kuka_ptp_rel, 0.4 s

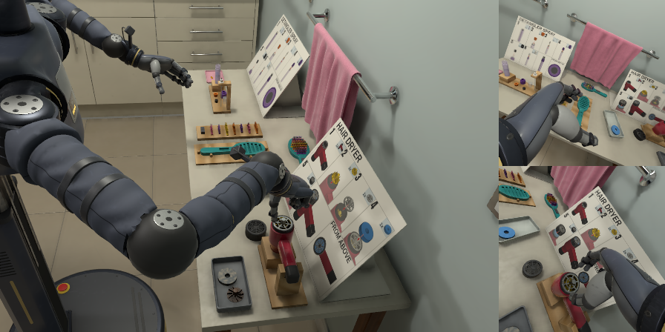R joints 82 59 -98 103 66 -42 26, 568 -236 187, 1 0 -100, 89 46 0, 56, tips 15 11 124, 23 82 125, 6 82 125, -10 41 64, -22 39 58. L joints 75 106 -111 134 -33 -8 173, 399 303 253, 35 -76 -54, -91 -41 0, 88, tips 15 5 124, 21 -98 126, 4 -98 125, -13 -99 122, -28 -99 105. Torso joints 745. Base. Camera 229 -886 909, 27 73 -63, 95 -30 6

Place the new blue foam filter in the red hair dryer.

R: PTP_REL {A1 0.18, A2 -0.15, A3 0.20, A4 0.69, A5 -0.51, A6 -0.62, A7 0.93}
R: GRIP(52.5)
R: SET_thumb({thumb_x 0.0, thumb_y 4.3, thumb_z -0.1})
R: SET_index({index_x 0.1, index_y -1.0, index_z 0.0})
R: SET_middle({middle_x 0.0, middle_y -1.0, middle_z 0.0})
R: SET_ring({ring_x 0.1, ring_y -1.0, ring_z 1.0})
L: PTP_REL {A1 0.07, A2 0.06, A3 -0.08, A4 0.03, A5 -0.06, A6 0.02, A7 0.02}
L: GRIP(88.7)
